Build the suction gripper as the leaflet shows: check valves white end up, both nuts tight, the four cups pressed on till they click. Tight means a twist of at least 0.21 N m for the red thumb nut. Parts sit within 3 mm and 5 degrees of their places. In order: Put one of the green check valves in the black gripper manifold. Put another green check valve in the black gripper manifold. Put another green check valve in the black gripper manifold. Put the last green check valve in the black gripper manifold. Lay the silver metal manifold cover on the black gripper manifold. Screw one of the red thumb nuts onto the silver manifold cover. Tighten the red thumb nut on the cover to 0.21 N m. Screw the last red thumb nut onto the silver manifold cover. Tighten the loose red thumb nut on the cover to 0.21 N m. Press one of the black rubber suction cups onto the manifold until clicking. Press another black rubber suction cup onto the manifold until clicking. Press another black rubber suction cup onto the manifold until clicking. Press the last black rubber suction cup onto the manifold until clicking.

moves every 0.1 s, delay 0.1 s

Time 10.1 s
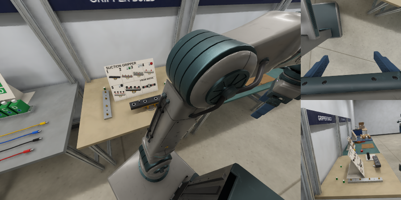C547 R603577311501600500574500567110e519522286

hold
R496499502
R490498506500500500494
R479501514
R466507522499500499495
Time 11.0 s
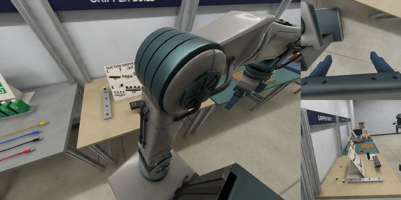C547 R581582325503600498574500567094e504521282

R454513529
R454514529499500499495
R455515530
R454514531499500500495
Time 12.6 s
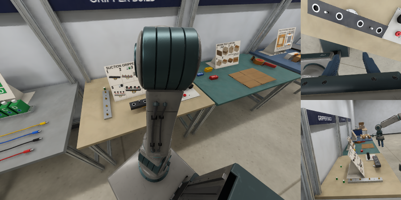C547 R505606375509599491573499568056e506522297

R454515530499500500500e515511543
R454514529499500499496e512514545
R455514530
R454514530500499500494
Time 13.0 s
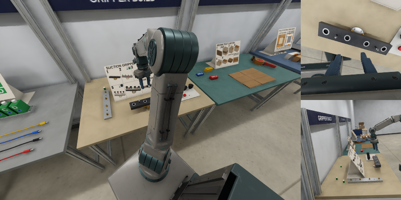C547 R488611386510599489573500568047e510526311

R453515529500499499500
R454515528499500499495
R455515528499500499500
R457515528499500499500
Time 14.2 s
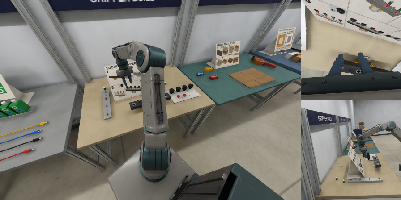C547 R456623407513598487573500569036e498545345

R500492500
R500487500e503499499
R500495500
R501509501
R501511501
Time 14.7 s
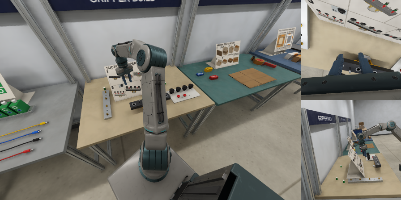C547 R456620408513598487573500569036e499545345

hold
R500500499
hold
hold
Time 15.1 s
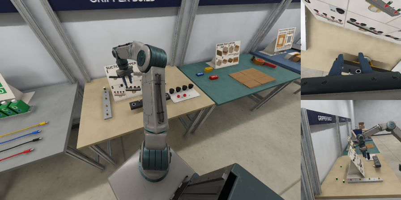C547 R456623407513598487573500569036e499546345

R500497500e500497501
R500491500e500491501
R500484500e500485500
R500479500e500481500
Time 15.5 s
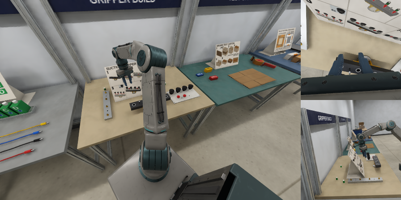C547 R456623407513598487573500569036e499546345

R500474500e500478499
R500474500e500477499
R500477500e500478500
R500477500e500478500
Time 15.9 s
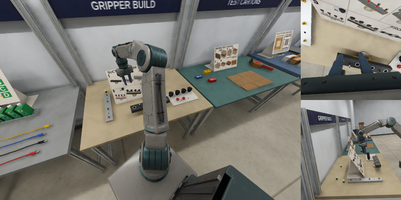C547 R456621407513598487573500569036e499547345

R500477500e500478500
R500479500e500478500
R500479500e500478500
R500478500e500478500
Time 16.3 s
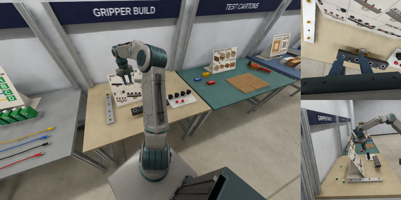C547 R456621408513598487573500569036e499547345

R500478500e500478500
R501478500e500478500
R500479500e500478500
R500478500e500478500
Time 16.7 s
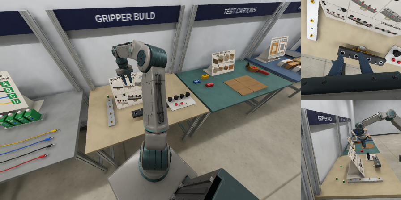C547 R456621408513598487573500569036e499547345

R500478500e500478500
R500480500e500479501
R500485500e500480502
R500492500e500487502
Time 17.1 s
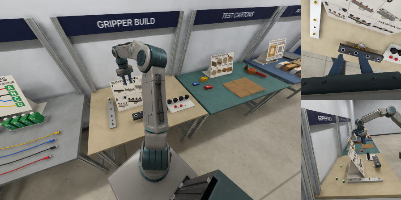C547 R456622408513598487573500569036e499547345

R500497500
hold
hold
hold
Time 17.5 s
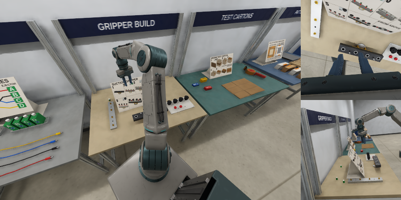C547 R456623408513598487573500569036e499546345

hold
B502500497
B507500488
B514500473
R501501502 B523499456
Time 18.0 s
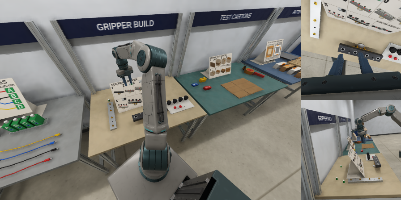C547 R456623408513598487573500569036e499546345

B530498443
B536498433
B539497428
R501499500 B542497424
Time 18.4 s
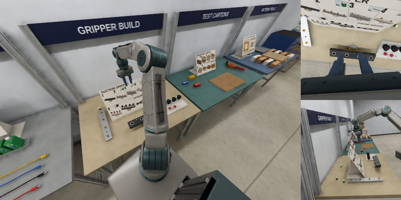C547 R457623408513598487573500569036e499546345

B542497424
B540497428
B536498434
B531498443
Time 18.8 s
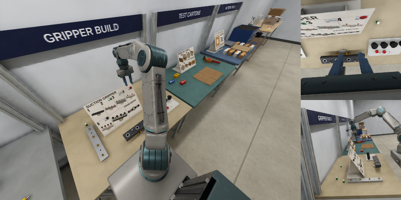C547 R457623408513598487573500569036e500546345

R500500499 B525499456
R499500499 B517499469
R499499499 B509499486
R499499498 B508500503
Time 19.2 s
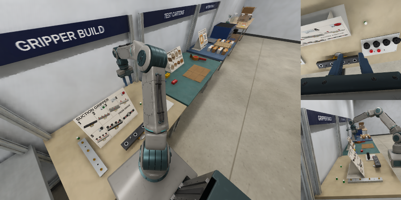C547 R457623408513598487573500569036e500546344

B519500522
R498500500500499500500 B534501539
B543501548
R497501501 B540501545
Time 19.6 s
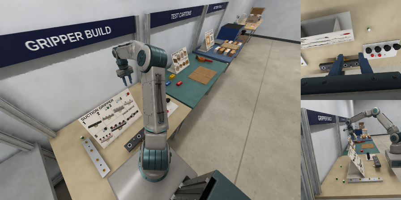C547 R456623407512598487572500569036e500546345

B526501530
hold
hold
R503499499
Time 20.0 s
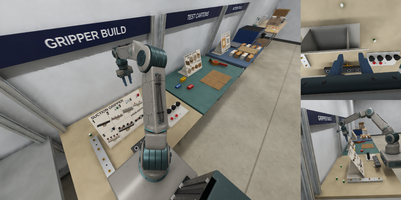C547 R456623407513598487572500569036e499546345

hold
hold
hold
hold
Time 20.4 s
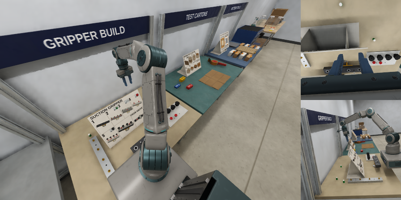C547 R456623407513598487572500569036e499546345

hold
hold
R497495499
R491490497
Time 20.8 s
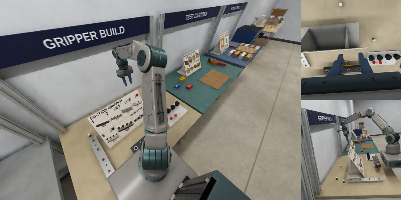C547 R456623407513598487572500569036e499546345

R478485493503500503500
R467483490507500506500
R461483489509500508500
R461485489508500508500
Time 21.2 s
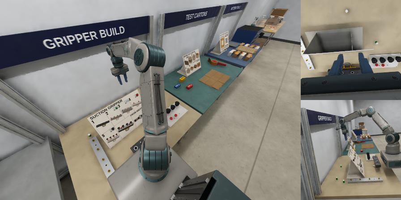C547 R444616404506600495572499569036e496542340

R470492492505499506500
R482499495
R493502498
hold
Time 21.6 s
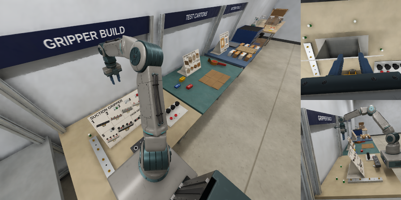C547 R436614402501600500571500570036e494540338

hold
hold
R499505503
R497513507
R495528512499501498500
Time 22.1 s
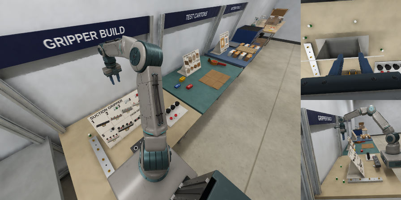C547 R435615402501600500571500570036e494541339

R494541516497501497500e489526528
R493549519496501496500e486533533
R493551520496501497500e484536531
R493552519497501497500e482537528
